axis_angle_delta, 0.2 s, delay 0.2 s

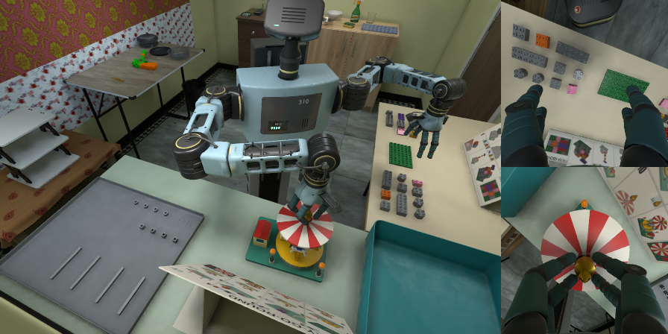R 430 -24 980, 0 0 -100, 33 -95 0, 21, tips 18 -19 131, 19 18 131, -19 18 131, -19 -18 131. L 167 504 958, -1 0 -100, -98 22 1, 112, tips 19 66 131, 19 -66 131, -19 -66 131, -19 66 131. Base. Camera 838 -254 1575, -72 12 -69, 16 99 1

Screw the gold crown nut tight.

right position: 0.2 -0.1 0.1; rotation: 0.00 0.00 1.00 60.7; gripper: 2.3; thumb: 0.0 -0.1 0.0; index: 0.0 0.1 0.0; middle: 0.0 0.2 0.0; ring: 0.0 -0.2 0.0
left position: 0.0 0.0 0.0; thumb: 0.0 0.0 -0.1; index: 0.0 0.0 0.0; middle: 0.0 0.0 0.0; ring: 0.0 0.0 0.0
base: 0.0 0.0 0.0
